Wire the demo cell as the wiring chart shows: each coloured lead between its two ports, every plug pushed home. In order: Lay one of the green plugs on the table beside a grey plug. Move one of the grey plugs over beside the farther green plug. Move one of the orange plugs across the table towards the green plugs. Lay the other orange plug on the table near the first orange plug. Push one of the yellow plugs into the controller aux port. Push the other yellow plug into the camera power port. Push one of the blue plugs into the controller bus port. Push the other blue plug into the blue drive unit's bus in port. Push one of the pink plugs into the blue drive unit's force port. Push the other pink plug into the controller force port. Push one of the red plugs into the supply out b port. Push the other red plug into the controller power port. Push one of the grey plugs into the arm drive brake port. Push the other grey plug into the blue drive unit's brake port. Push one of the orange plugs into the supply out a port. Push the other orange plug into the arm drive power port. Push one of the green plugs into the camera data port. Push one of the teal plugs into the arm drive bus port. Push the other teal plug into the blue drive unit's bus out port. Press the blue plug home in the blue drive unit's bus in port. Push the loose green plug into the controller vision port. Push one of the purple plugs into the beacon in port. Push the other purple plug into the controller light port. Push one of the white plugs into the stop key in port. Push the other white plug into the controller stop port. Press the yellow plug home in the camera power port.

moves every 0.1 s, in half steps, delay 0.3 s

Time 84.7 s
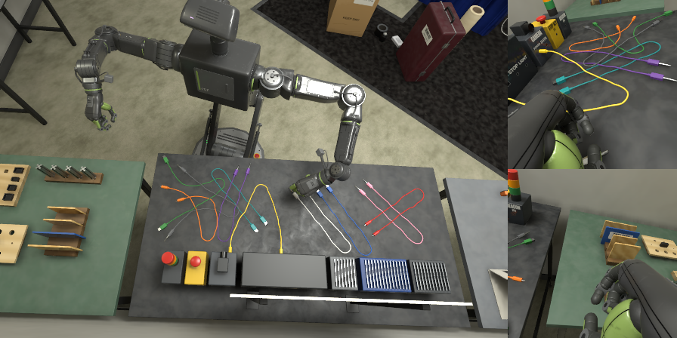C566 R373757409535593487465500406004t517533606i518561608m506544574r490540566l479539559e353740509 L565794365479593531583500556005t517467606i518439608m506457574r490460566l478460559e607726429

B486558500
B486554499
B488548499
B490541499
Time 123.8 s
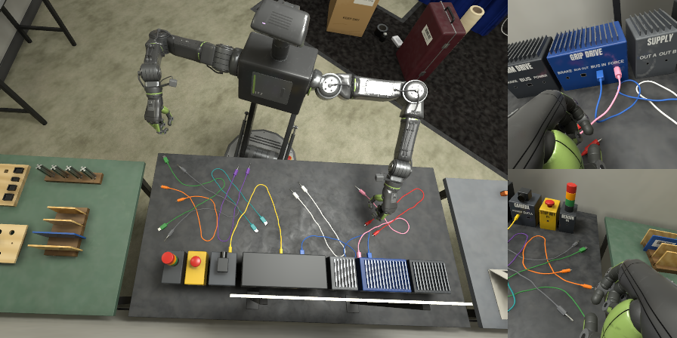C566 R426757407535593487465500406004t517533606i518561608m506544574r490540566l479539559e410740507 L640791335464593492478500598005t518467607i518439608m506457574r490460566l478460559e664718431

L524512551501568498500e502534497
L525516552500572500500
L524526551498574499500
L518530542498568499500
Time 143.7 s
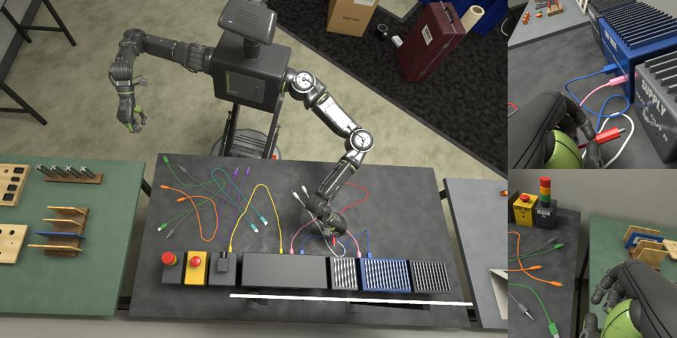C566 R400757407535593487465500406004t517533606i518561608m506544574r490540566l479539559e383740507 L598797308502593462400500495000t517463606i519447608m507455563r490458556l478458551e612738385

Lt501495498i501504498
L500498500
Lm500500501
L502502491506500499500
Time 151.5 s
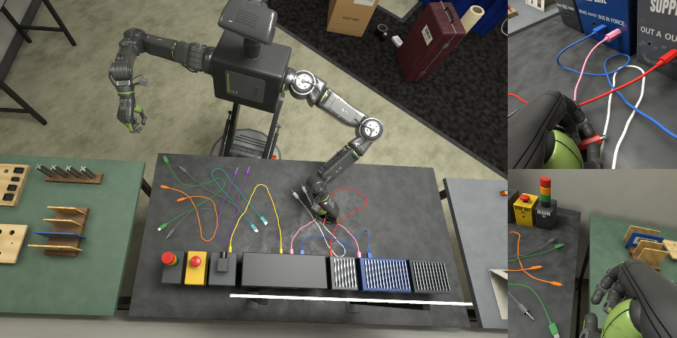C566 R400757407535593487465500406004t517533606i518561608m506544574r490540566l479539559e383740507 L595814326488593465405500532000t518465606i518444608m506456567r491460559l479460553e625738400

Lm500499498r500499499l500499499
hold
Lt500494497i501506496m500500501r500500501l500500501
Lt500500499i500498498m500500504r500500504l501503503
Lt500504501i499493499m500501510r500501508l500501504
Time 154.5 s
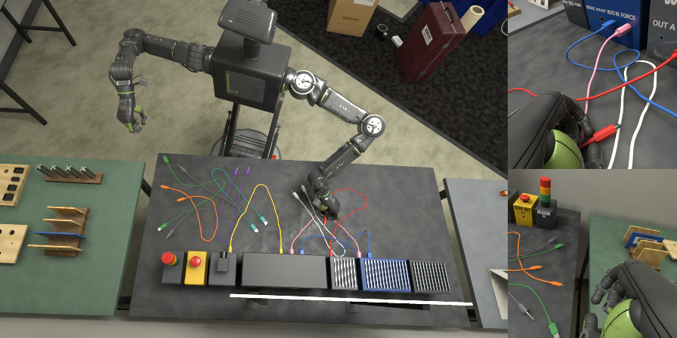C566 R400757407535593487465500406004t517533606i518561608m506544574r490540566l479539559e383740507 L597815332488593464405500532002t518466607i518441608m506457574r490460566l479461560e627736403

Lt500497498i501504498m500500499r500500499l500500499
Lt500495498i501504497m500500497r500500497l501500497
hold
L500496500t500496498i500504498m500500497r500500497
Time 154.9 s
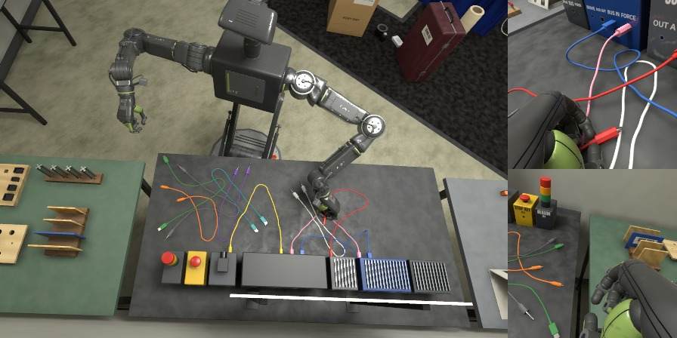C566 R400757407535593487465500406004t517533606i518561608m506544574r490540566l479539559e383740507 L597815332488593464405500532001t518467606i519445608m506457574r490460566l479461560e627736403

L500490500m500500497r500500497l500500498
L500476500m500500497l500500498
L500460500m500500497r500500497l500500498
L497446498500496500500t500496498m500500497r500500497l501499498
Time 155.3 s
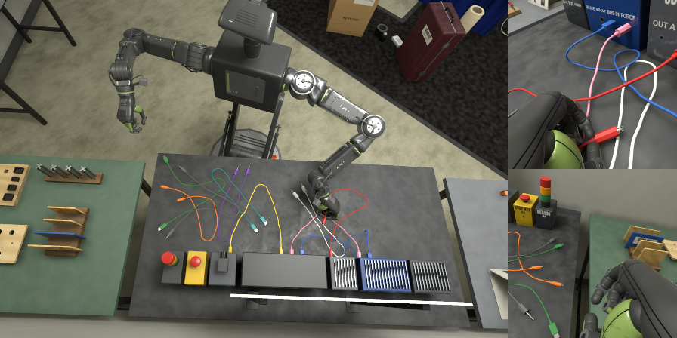C566 R400757407535593487465500406004t517533606i518561608m506544574r490540566l479539559e383740507 L597814332488593464405500532000t518465606i519447607m506457571r490460562l479461557e627736403

L491432493500488500500
L478426480502480501500m500500497r500499498l500499498
L458428462502474501500t500495498i501504498
L442448445500472500500t500494498i501505498m500499498l500499498e441504419
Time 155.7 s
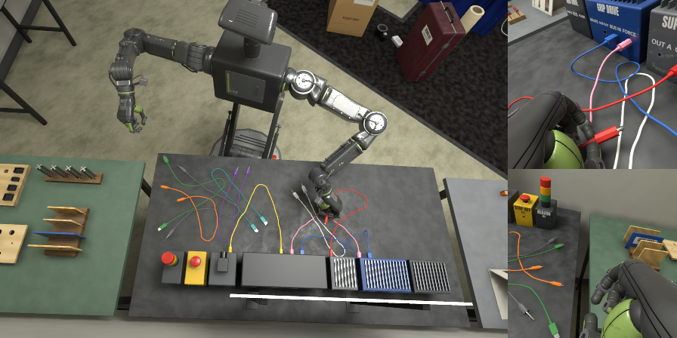C566 R400757407535593487465500406004t517533606i518561608m506544574r490540566l479539559e383740507 L596805331489593464405500530000t518465606i519447607m507456567r490460559l479460554e628734405

L432476432500472500500t500493497i501506497m500499498r499499499l500499499e420508405
L435502427500472500500t501494498i501505498l500499499
L447524431500474500500t501495498r500499499
L465536440500482500500t501494497i501506497r500499499
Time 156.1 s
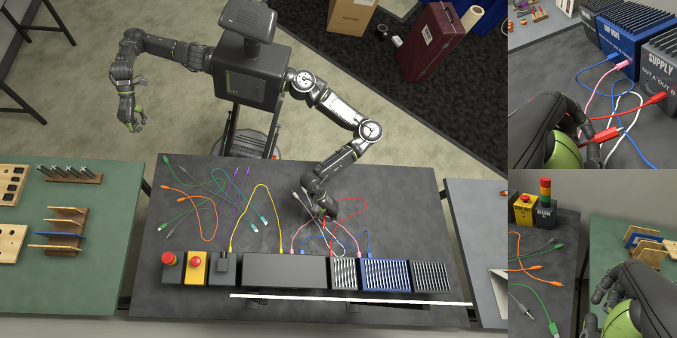C566 R400757407535593487465500406004t517533606i518561608m506544574r490540566l479539559e383740507 L587792322495593463401499511000t517464606i519447607m507456564r490459558l479459552e621734394

L481540452498492499500t501493496i501507496
L495534471498498499500t501492496i501508496r500499499
L501516488t501491495i502508495
Lt501492496i502507496
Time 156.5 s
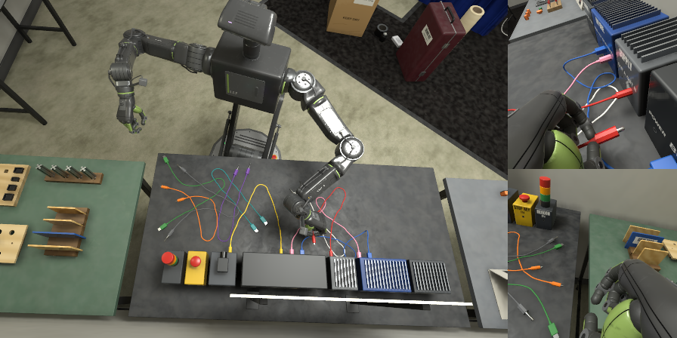C566 R400757407535593487465500406004t517533606i518561608m506544574r490540566l479539559e383741507 L577798307502593463400500495000t518464606i519447608m507455563r490458556l478458551e603738378

Lt501495498i501505498
Li498504498
Li498504498
Lt501495498m500500501
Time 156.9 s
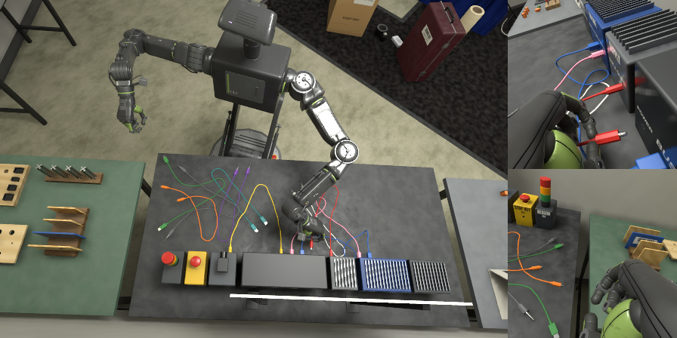C566 R400757407535593487465500406004t517533606i518561608m506544574r490540566l479539559e383741507 L577801304502593463400500495000t517464606i522448608m507455563r490457556l478458551e599741376

L503498502
hold
hold
hold
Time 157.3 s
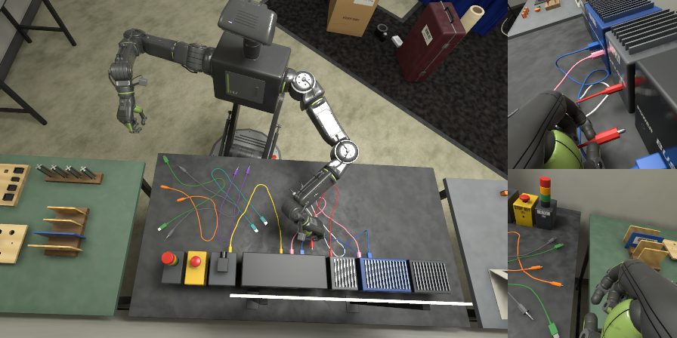C566 R400757407535593487465500406004t517533606i518561608m506544574r490540566l479539559e383741507 L577802304502593462400500495000t517464606i519447608m507455563r490457556l478458551e599741376

L502504494507498501500
L502508484514496501500
L500508480517494501500
L502508481516494499500
L501504483510498500500
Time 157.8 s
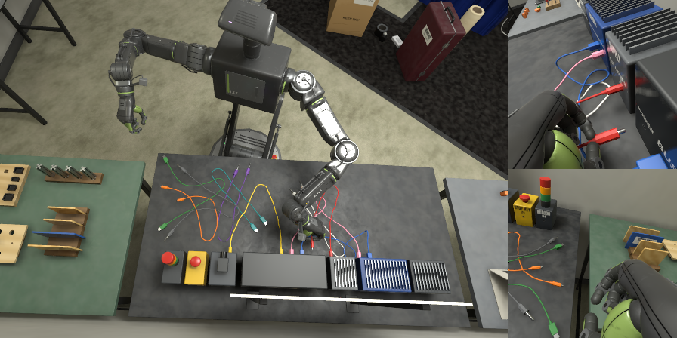C566 R400757407535593487465500406004t517533606i518561608m506544574r490540566l479539559e383741507 L577802304502593464400500494000t517464606i519447608m507455564r490457556l478458551e598741375

L501498486503500500500
L501496486
L502498484
L501498488
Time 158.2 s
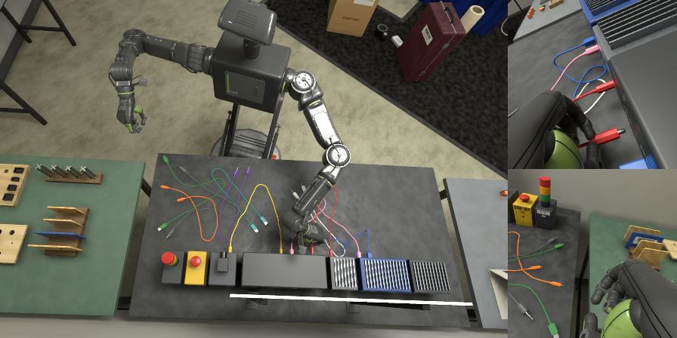C566 R400757407535593487465500406004t517533606i518561608m506544574r490540566l479539559e383741507 L577804300503597475400501491000t517464606i519447608m507455564r490457556l478458551e590742372

Li501505497r500500501
Lt502494497i501506496
L500498497t502493497i501507496m500500499r499499500
Lt503492496i502508495
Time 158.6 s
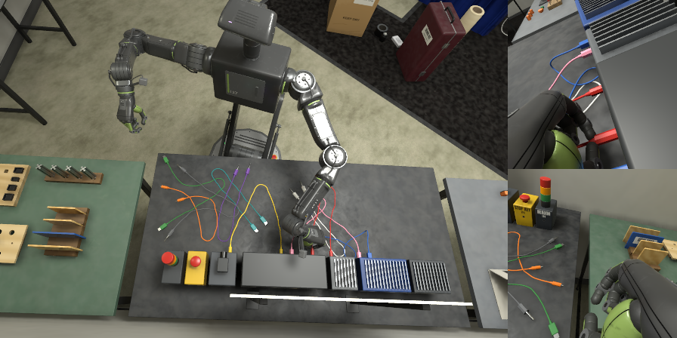C566 R400757407535593487465500406004t517533606i518561608m506544574r490540566l479539559e383741507 L578804297504597475400501490000t516464606i519447608m507455564r490457556l478458551e587742371

L496498495497494500500
L495496491492490501500
L493496487483492502500t502493497
L492496484476496502500i498508495e508498503
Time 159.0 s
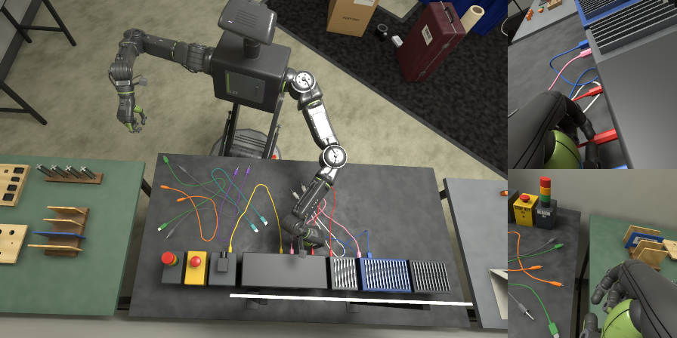C566 R400757407535593487465500406004t517533606i518561608m506544574r490540566l479539559e383741507 L577804297504597475400501491000t516464606i519447608m507455563r490457556l478458551e587742371

L495498484482500501500
hold
hold
L498498493499500502500
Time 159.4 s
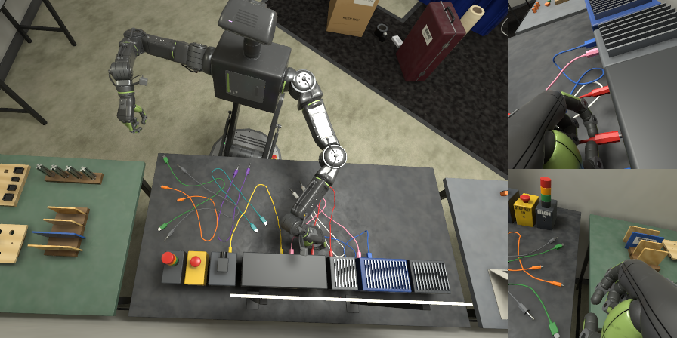C566 R400757407535593487465500406004t517533606i518561608m506544574r490540566l479539559e383741507 L578804296505594466401500484000t516462605i522447609m507455563r489457556l478458551e588743371

hold
hold
L500498500t503495498i501508496
L502498504t503497499i501504497m500500503r500501501l500501501
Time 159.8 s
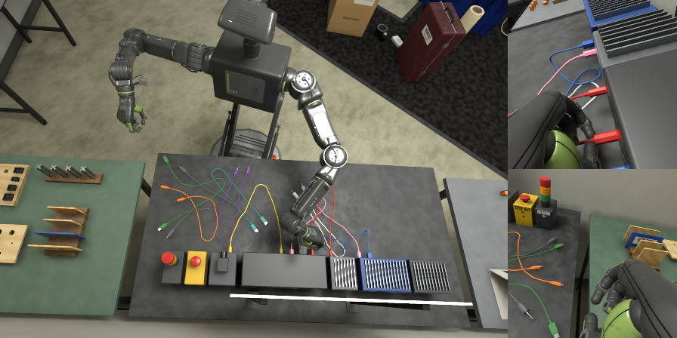C566 R400757407535593487465500406004t517533606i518561608m506544574r490540566l479539559e383740507 L577804295505593462401499484000t515462605i519446608m507455563r489457556l478458551e588742371

L502498507t503502500i500497498m500501508r500501504l501503503
L501496508t502505501i499493499m500501506r500502505l501502507
L501480516i499493500m500500508r500502508
L498462526500502500500t501505501
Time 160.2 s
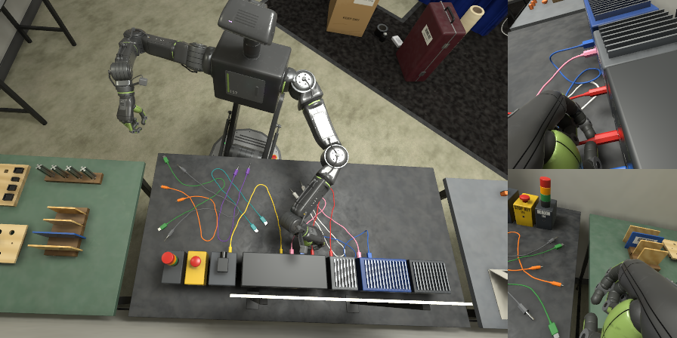C566 R400757407535593487465500406004t517533606i518561608m506544574r490540566l479539559e383740507 L577804295504592462401498485000t515462605i519447609m507456563r489457556l478459551e589742371

L488452539500510500500t501502500m500501503l500500502
L472450549500522500500m499500502
L446454559501536498500t500499500l500500501e539474518
L424464568501548498500
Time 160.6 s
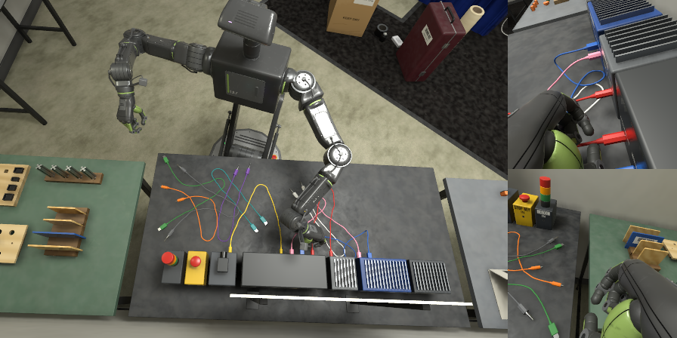C566 R400757407535593487465500406004t517533606i518561608m506544574r490540566l479539559e383741507 L576800298504592462401498485004t517467606i518439608m507456573r490460565l479461558e593741372

L406476569500554500500
L396490569500556500500
L389498568500558500500e488498493
L387502567500558500500e481496488
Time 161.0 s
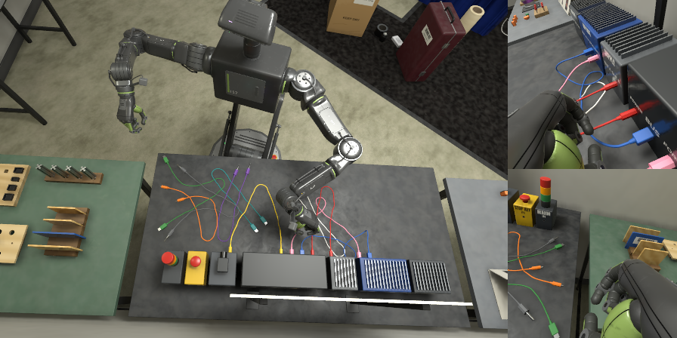C566 R400757407535593487465500406004t517533606i518561608m506544574r490540566l479539559e383740507 L567792309497592462400499505005t518468606i518438608m506457574r490460566l478461559e601736376

L386500566500558500500
L386502566503560500500
L387502567502560501500e461506482
L388502565500558500500e458504480
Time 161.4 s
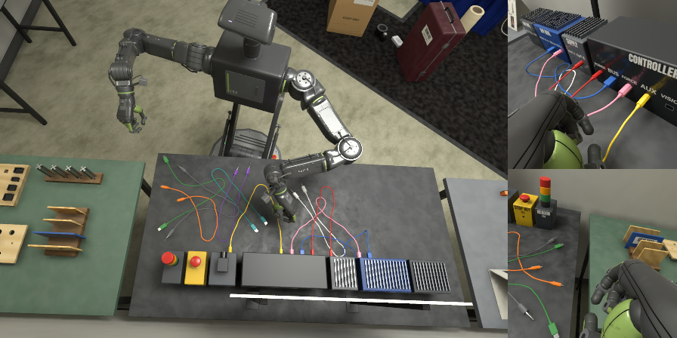C566 R400757407535593487465500406004t517533606i518561608m506544574r490540566l479539559e383740507 L541790325480592467414500551005t518467606i518438608m506457574r490460566l478461559e600736375

L388500565500558500500e450504479
L386500566499558502500e443500479
L386500566499558502500
L387500564500558500500
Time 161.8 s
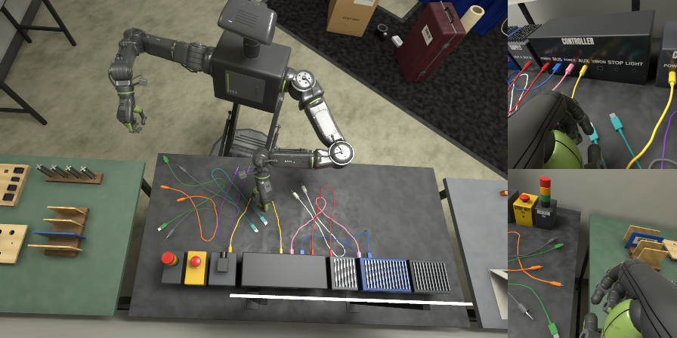C566 R400757407535593487465500406004t517533606i518561608m506544574r490540566l479539559e383740507 L515791340469593479444500583005t518467606i518438608m506457574r490460566l478461559e591737371

L387500564502558501500e433504486
L387500564502558501500e431498487
L388502565499558502500e426498491
L388504565499558502500e424498494
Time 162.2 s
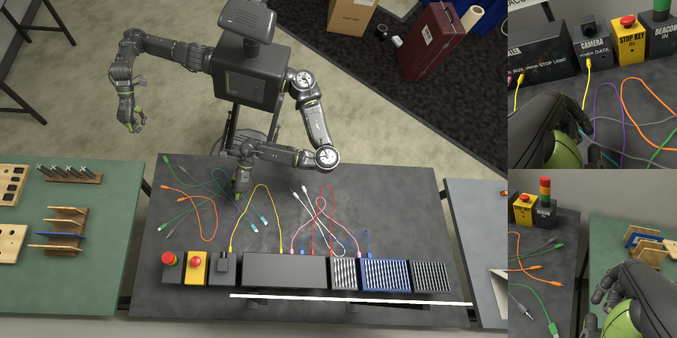C566 R400757407535593487465500406004t517533606i518561608m506544574r490540566l479539559e383740507 L493791353464593492479500598005t518467606i518438608m506457574r490460566l478461559e577738367

L391510562502556501500e422504500
L397518557500554503500e425510505
L416532546499548502500e435514508
L437546535499540502500e450518509
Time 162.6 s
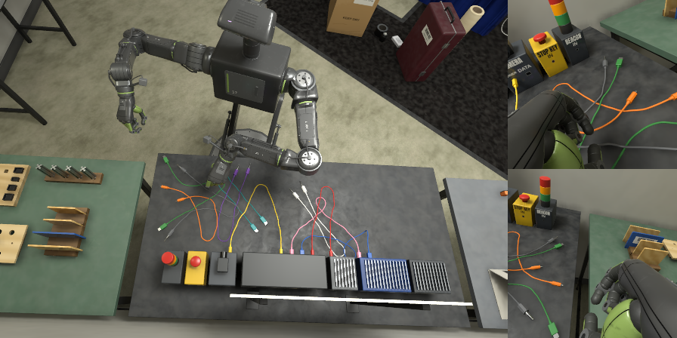C566 R400757407535593487465500406004t517533606i518561608m506544574r490540566l479539559e383740507 L464792369465593511528500596005t518467606i518438608m506457574r490460566l478461559e561738365

L463556522502524501500
L484558511502510501500
L498536503
L503512500
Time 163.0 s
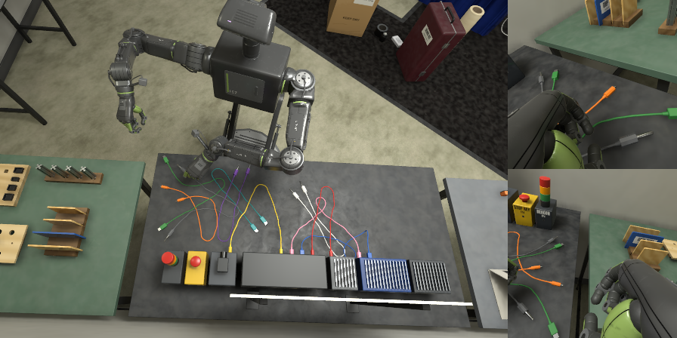C566 R400757407535593487465500406004t517533606i518561608m506544574r490540566l479539559e383740507 L445799380471593523561500579005t518467606i518438608m506457574r490460566l478461559e547740366

hold
hold
hold
hold
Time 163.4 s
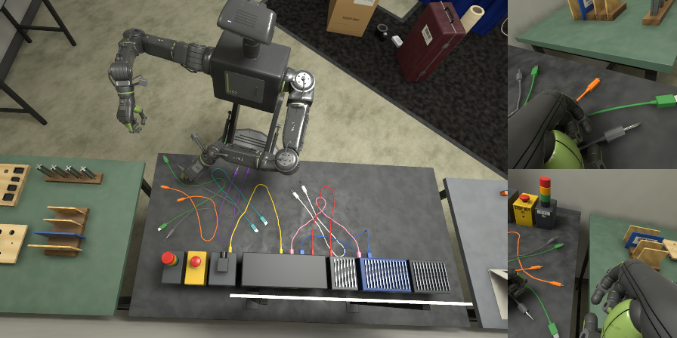C566 R400757407535593487465500406004t517533606i518561608m506544574r490540566l479539559e383740507 L443807381472593525565499576005t518467606i518438608m506457574r490460566l478461559e545746368

hold
L503496500
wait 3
L488514503
L475532506
L481538505500502500500
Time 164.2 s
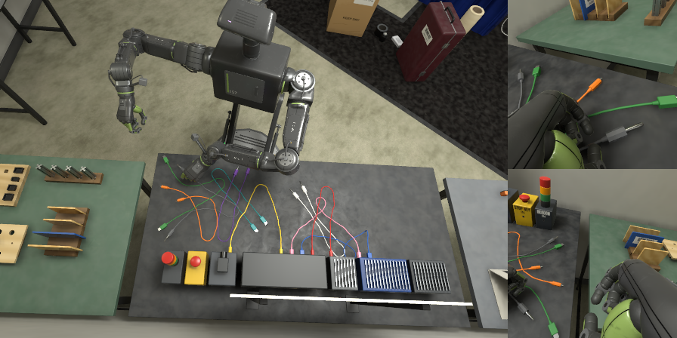C566 R400757407535593487465500406004t517533606i518561608m506544574r490540566l479539559e383740507 L443807381472593525564499577005t518467606i518438608m506457574r490460566l478461559e545746368

L495530504
L502518501499500502500
hold
hold
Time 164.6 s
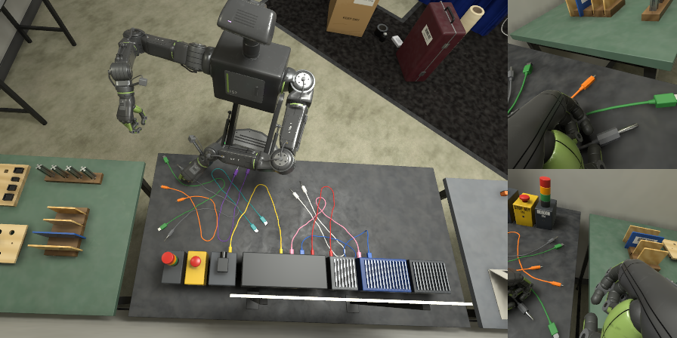C566 R400757407535593487465500406004t517533606i518561608m506544574r490540566l479539559e383740507 L439813382472593525565499576005t518467606i518438608m506457574r490460566l478461559e541749370

hold
Lt500496500i501505500
hold
hold
Li500505500
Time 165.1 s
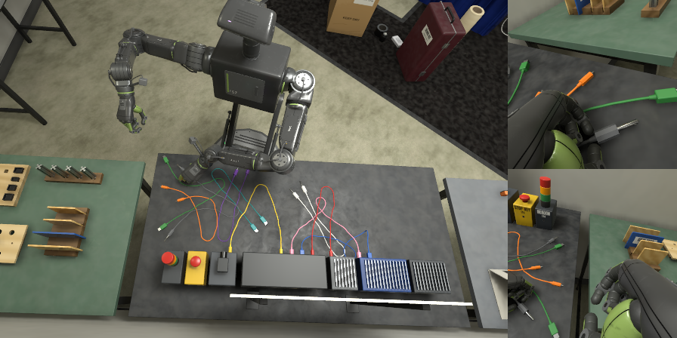C566 R400757407535593487465500406004t517533606i518561608m506544574r490540566l479539559e383740507 L439815382471593525565500576004t518467606i518439608m506457574r490460566l478461559e541751370

Lt500501499i500502499
Lt500496497i501506497m501500497r500500498l501500498
Lt501491495i502509495r500500497
Lm500500497l501500497
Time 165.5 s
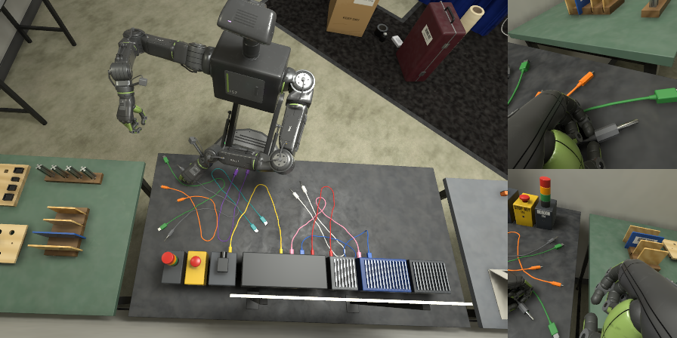C566 R400757407535593487465500406004t517533606i518561608m506544574r490540566l479539559e383740507 L439815382471593525565500576000t518464606i519443608m506457574r490460566l478461559e541751370

L503496502t500495498i500505498m500500497r500500497
L503488502t500498499i499502499m500500497r500500497l501500498e495486496
L503478500i500503499m500500497l501500498
L503460500t500497499m500500497r500500497l500500498
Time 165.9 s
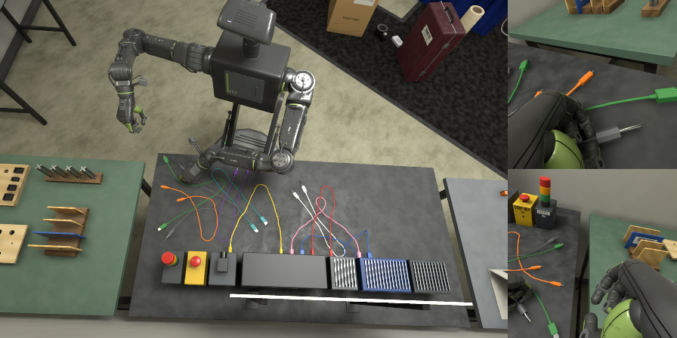C566 R400757407535593487465500406004t517533606i518561608m506544574r490540566l479539559e383740507 L439816382472593525565500576000t518462605i520446607m507457571r490460563l479461557e541752370

L507442498m500500497l500500498
L517426491504494505500
L529416482509486512500m500499497r500499498l500499498e545468484
L545406474514480518500t500496498i500504498e566466483
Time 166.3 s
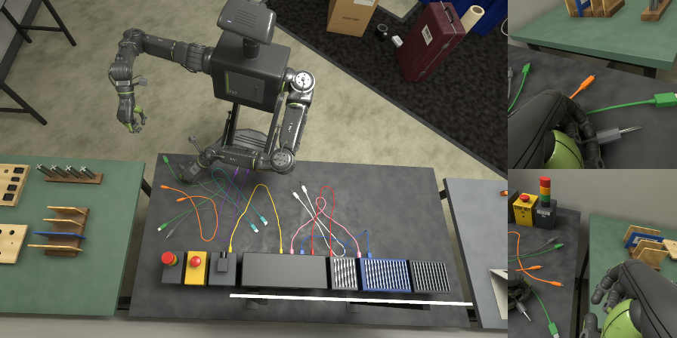C566 R400757407535593487465500406004t517533606i518561608m506544574r490540566l479539559e383740507 L439811382471593525565500576000t518463605i519446607m506456568r490460560l479461555e541748369

L559400463515476519500t501495498i501505497
L570404456516476522500i500504498m500499499r500499499l500499499
L576404451514474524500i501505498
L583410448513474525500t501494497i501506497r500499499l500499499e607478509
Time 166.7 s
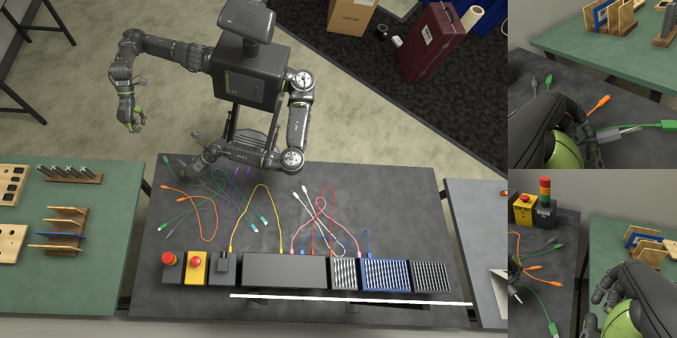C566 R400757407535593487465500406004t517533606i518561608m506544574r490540566l479539559e383740507 L445793378462588526557500582000t518463606i519446607m506456564r490459558l478460552e551741366

L586412445512474527500t501493497r500499499e608476518
L586414445509474527500t501492496i501508496
L586414445509474527500t501491496i501508495r500499499
L585412447509474527500
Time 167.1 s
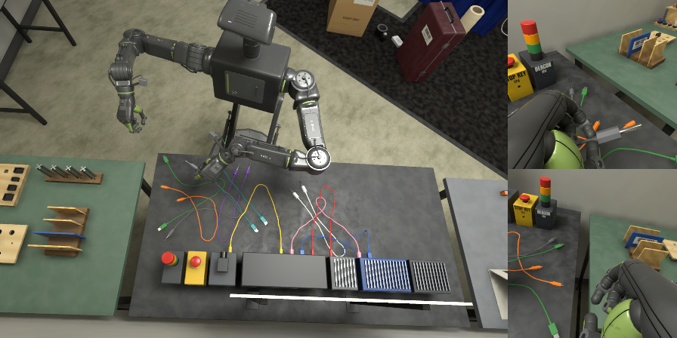C566 R400757407535593487465500406004t517533606i518561608m506544574r490540566l479539559e383741507 L460773367442577525540500592000t518463606i519447608m506455563r490459557l478459551e573736366

L582410447506474528500i501508495
L574404454504474528500t500494497i500506497m500500499e565476538
L568396459502474527500t501495498i501505498
L557384466501474528500t501496498i501504498
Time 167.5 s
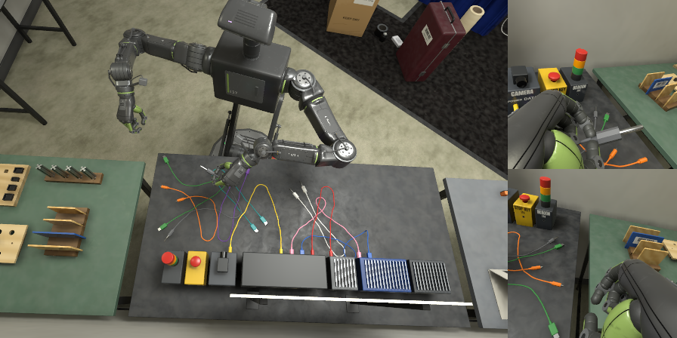C566 R400757407535593487465500406004t517533606i518561608m506544574r490540566l479539559e383741507 L477753355423562517521500598000t518462606i520447607m506455563r490457556l478458551e595733373

L546382473501474528500m500500501
L532374482499474527500e505470504
L521370489498474529500r500500501e492466494
L511368496496474528500e475464483
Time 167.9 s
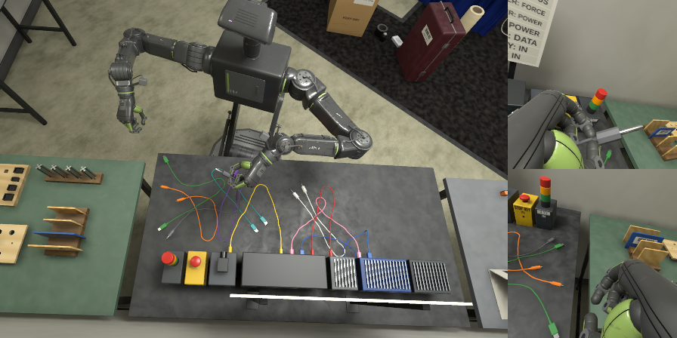C566 R400757407535593487465500406004t517533606i518561608m506544574r490540566l479539559e383740507 L491731345410544501501500600000t517463606i519447608m506455562r490457556l478458551e607728380

L504368501494474528500e460460476
L500368503494474528500e451452475
L500366503492472527500e446444475
L500368503490472525500e440440479
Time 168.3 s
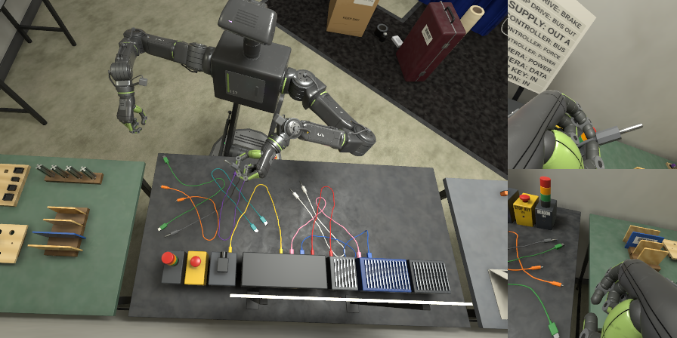C566 R400757407535593487465500406004t517533606i518561608m506544574r490540566l479539559e383740507 L496706341405527484484500599000t517463606i519447608m506455563r490457556l478458551e606721379

L499370504489474527500e437440484
L500368503488474526500t501494497i501506497r499500499e433436491
L500368503486472525500t501495498i501505498e433432498
L502370504484472523500t501494497i501506497m500500499e432430506
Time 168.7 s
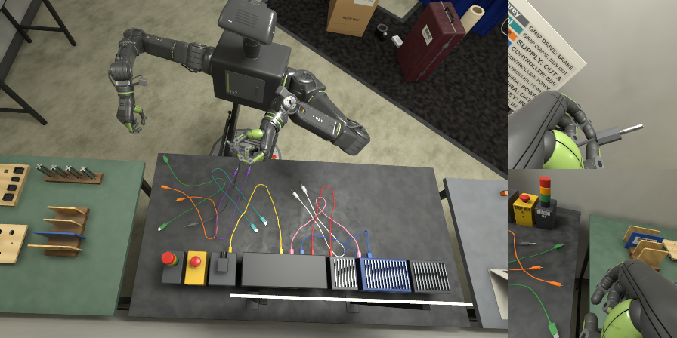C566 R400757407535593487465500406004t517533606i518561608m506544574r490540566l479539559e383740507 L496676340407506464464500593000t517463606i519447608m506455563r490457557l478458551e594710374

L502372504484474523500t501493497i501506496r500499500e436434511
L503382502484476521500t501492496i501507495
L504396501485478519500t501491496i501508495e433460508
L504416501488482516500t501490495i501509495e443472509
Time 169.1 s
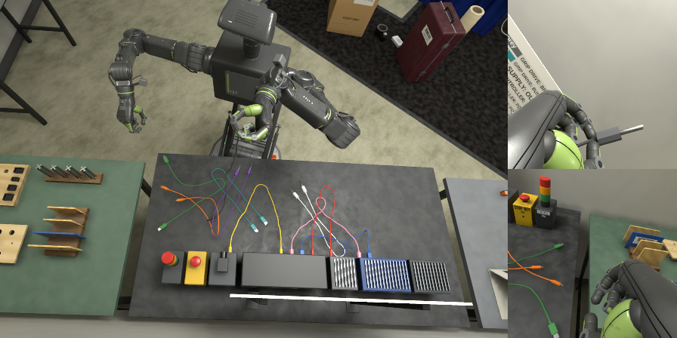C566 R400757407535593487465500406004t517533606i518561608m506544574r490540566l479539559e383740507 L496644339418483445444500583000t517463606i520447608m506455563r489458556l478458551e580695374

L504436501491486511500
L504464501494492505500
hold
Lt502492496i500508495r500500499
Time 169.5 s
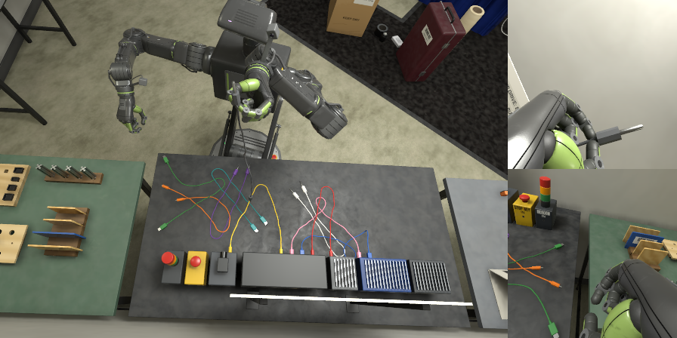C566 R400757407535593487465500406004t517533606i518561608m506544574r490540566l479539559e383740507 L496620339431466436432500573000t517462606i519447608m507455562r490457556l478458551e567685376

Lt501495498i499505497
Lt501496498i499504497
Lm500500501
L502498504r500500501
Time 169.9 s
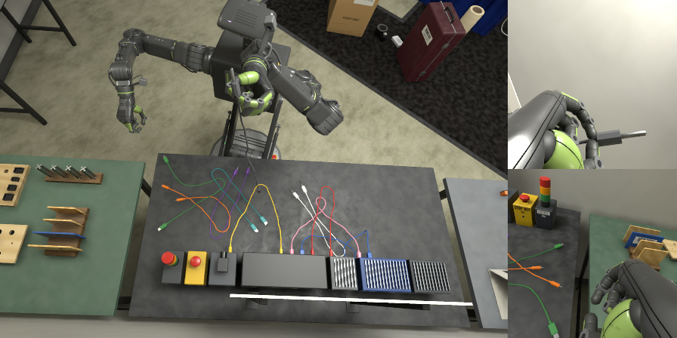C566 R400757407535593487465500406004t517533606i518561608m506544574r490540566l479539559e383740507 L496616339434463434429500571000t517462606i521447608m507455562r490457556l478458551e564683377

hold
L505498504
hold
hold
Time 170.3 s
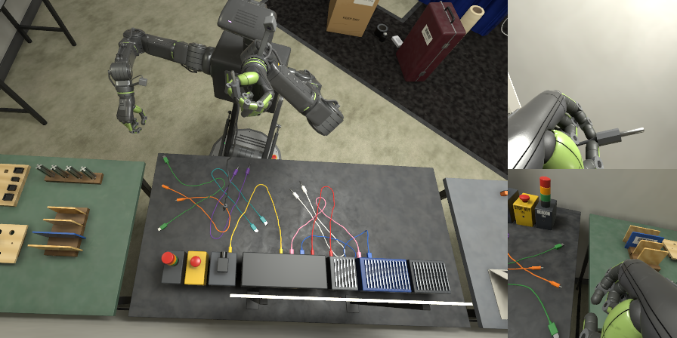C566 R400757407535593487465500406004t517533606i518561608m506544574r490540566l479539559e383740507 L496616339434463434429500571000t517463606i519446608m506455563r490457556l478458551e564683377

hold
hold
hold
hold
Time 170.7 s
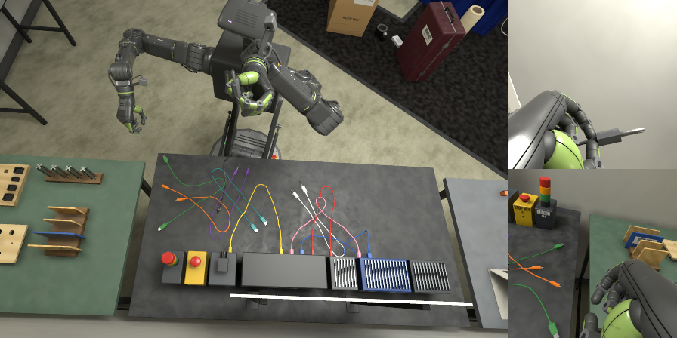C566 R400757407535593487465500406004t517533606i518561608m506544574r490540566l479539559e383740507 L496616339434463435429500571000t517463606i519446608m506455563r490457557l478458551e564683377

hold
hold
hold
hold
